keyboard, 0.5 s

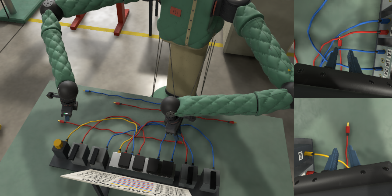R -403 1030 674, -25 97 -1, -5 0 100, 27. L 150 1034 568, 24 97 -11, -41 0 -91, 27. Base. Camera 1991, 0 79 61, 100 0 0

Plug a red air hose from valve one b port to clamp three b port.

R> a32 f21 w15 e12 L> a3 f17 w5 q13
